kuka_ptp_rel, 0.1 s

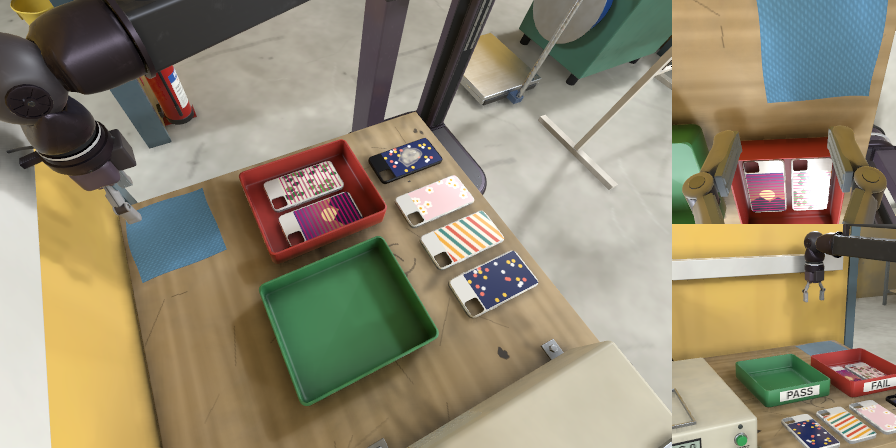R joints 72 245 247 -1 -91 18, 353 -921 195, -2 0 -100, -100 -1 2, 52. Torso joints 710. Camera 697 -781 592, -42 23 -88, 43 90 4

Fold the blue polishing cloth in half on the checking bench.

SET_torso({t1 -6.5})
